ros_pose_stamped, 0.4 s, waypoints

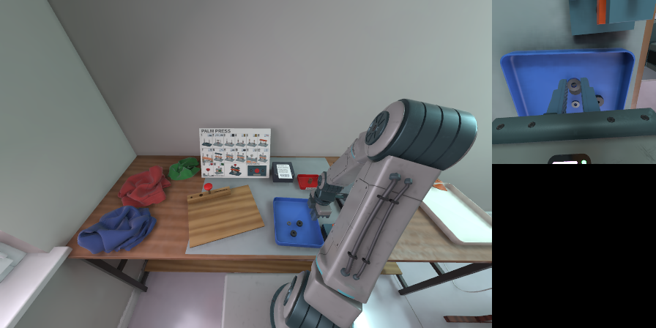R 400 -152 890, 0 0 -100, -100 1 0, 19. Base. Head 0 42. Camera 7 150 1553, 74 0 -67, 0 -100 0
pose: {position: {x: 0.4000, y: -0.1518, z: 0.8897}, orientation: {x: -0.703, y: 0.711, z: -0.001, w: 0.000}}
gripper: {position: 0.0188}
base: {forward: 0.0000, left: 0.0000, turn_left: 0.000}
head: {pan: 0.002, tilt: 0.734}

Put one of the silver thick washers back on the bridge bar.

pose: {position: {x: 0.3900, y: -0.1718, z: 0.9597}, orientation: {x: -0.703, y: 0.711, z: 0.000, w: -0.002}}
gripper: {position: 0.0000}
base: {forward: 0.0000, left: -0.0001, turn_left: 0.000}
